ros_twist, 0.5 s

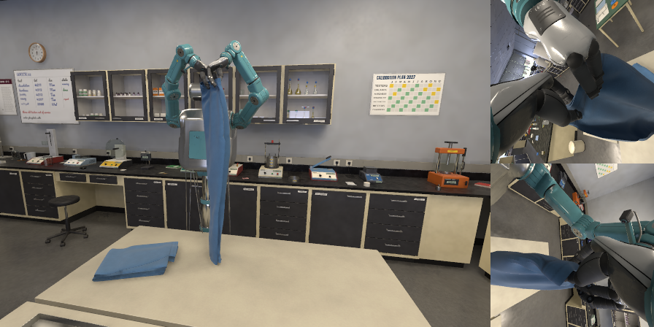R 402 151 956, 37 30 -88, -59 81 3, 2, tips 15 36 125, 22 52 126, 5 54 128. L 447 192 961, 26 14 -96, -58 82 -4, 2, tips 14 -33 124, 23 -49 125, 8 -51 127. Base. Camera 1595 531 778, -97 -16 -18, -16 99 1

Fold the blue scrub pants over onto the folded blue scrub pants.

right_twist: {linear: {x: 0.000, y: 0.000, z: 0.000}, angular: {x: 0.00, y: 0.00, z: 0.00}}
right_gripper: {position: 0.000}
right_thumb: {thumb_x: 0.000, thumb_y: 0.000, thumb_z: 0.000}
right_index: {index_x: 0.000, index_y: 0.000, index_z: 0.000}
right_middle: {middle_x: 0.000, middle_y: 0.000, middle_z: 0.000}
left_twist: {linear: {x: 0.001, y: 0.001, z: 0.001}, angular: {x: 0.00, y: -0.01, z: 0.00}}
left_gripper: {position: 0.000}
left_thumb: {thumb_x: 0.000, thumb_y: 0.000, thumb_z: 0.000}
left_index: {index_x: 0.000, index_y: 0.000, index_z: 0.000}
left_middle: {middle_x: 0.000, middle_y: 0.000, middle_z: 0.000}
cmd_vel: {linear: {x: 0.000, y: 0.000}, angular: {z: 0.000}}
